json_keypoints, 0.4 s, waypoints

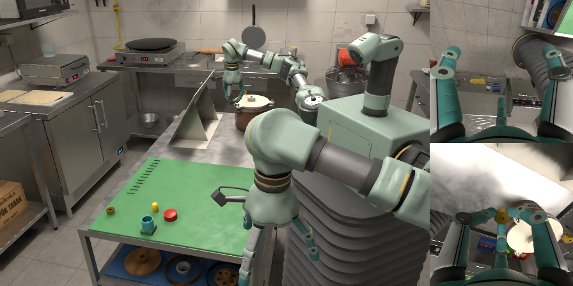R 91 -760 197, 0 1 -100, -68 -73 -1, 23, tips 0 -19 146, 18 10 146, -17 10 146. L 490 235 303, 0 0 -100, 0 -100 0, 142, tips 0 82 147, 71 -41 147, -71 -41 147. Base. Camera 753 643 779, -33 -82 -46, -92 39 -3
{"right": {"points": [90.5, -761.1, 317.4, 105.5, -744.2, 197.6, 76.2, -775.9, 197.2], "thumb": [0.0, -18.9, 146.4], "index": [17.9, 10.1, 146.2], "middle": [-16.7, 9.8, 146.3]}, "left": {"points": [490.0, 235.4, 422.9, 490.0, 154.3, 302.9, 490.1, 316.4, 302.9], "thumb": [0.0, 82.0, 146.6], "index": [71.1, -41.1, 146.5], "middle": [-71.1, -41.1, 146.5]}, "base": [0.0, 0.0, 0.000]}

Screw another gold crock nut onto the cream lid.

{"right": {"points": [44.6, -797.4, 323.4, 55.5, -787.9, 203.5, 35.5, -807.3, 203.4], "thumb": [0.0, -6.9, 140.4], "index": [1.8, 1.1, 137.2], "middle": [-0.7, 0.9, 138.3]}, "left": {"points": [490.0, 235.7, 423.0, 489.9, 154.4, 303.2, 489.9, 316.5, 302.9]}, "base": [0.0, 0.1, 0.000]}
